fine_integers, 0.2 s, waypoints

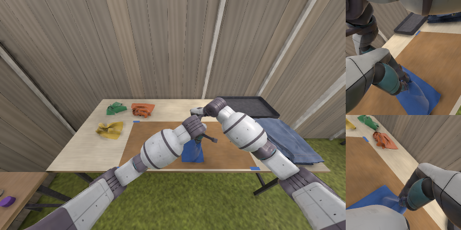R 694 -156 955, 1 1 -100, 91 42 1, 0, tips 19 44 154, 26 60 154, 6 61 153. L 552 -158 956, 1 0 -100, -91 42 0, 0, tips 21 -44 154, 31 -62 155, 6 -60 153. Base. Head 0 42. Camera 121 0 1549, 74 0 -67, 0 -100 0
69417,-15557,95520,16866,26467,192,0,1857,4372,15386,2604,6026,15382,629,6068,15316,55233,-15770,95581,-16847,26446,-32,0,2070,-4435,15390,3092,-6182,15469,578,-5961,15319,0,0,0,-12,7323

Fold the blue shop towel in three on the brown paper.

69317,-16957,94020,16856,26469,202,0,2483,7400,14274,2898,4322,14681,677,5502,15021,55235,-17077,94081,-16846,26446,-93,0,2448,-7390,14234,2856,-4302,14633,641,-5362,15017,3,-1,-1,-12,7308
